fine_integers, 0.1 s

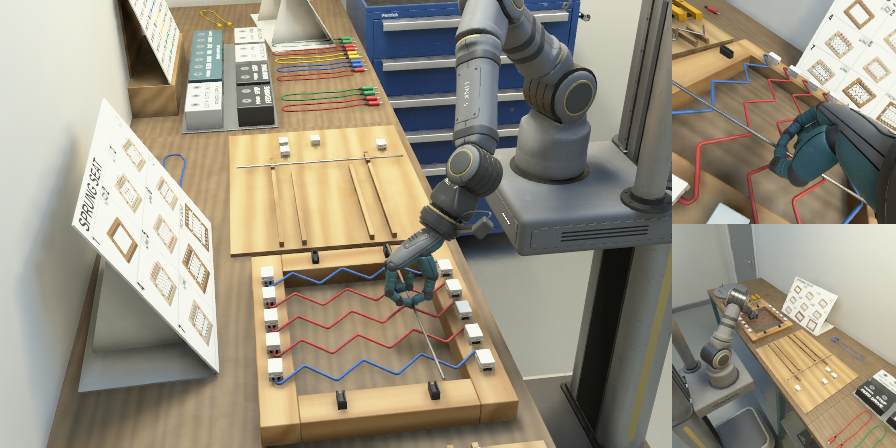R 412 392 52, -3 29 -96, 100 -3 -4, 0, tips 15 32 90, 16 43 92, 5 37 57. Base. Camera 621 1302 743, -10 -86 -51, -99 12 -2
41175,39171,5204,-20808,-20078,-2673,0,1472,3189,9045,1644,4348,9191,549,3702,5692,0,0,0

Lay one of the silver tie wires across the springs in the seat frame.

41610,39146,4529,-20811,-20075,-2683,25,1506,3452,8938,1684,4012,8986,550,3702,5704,-1,1,0
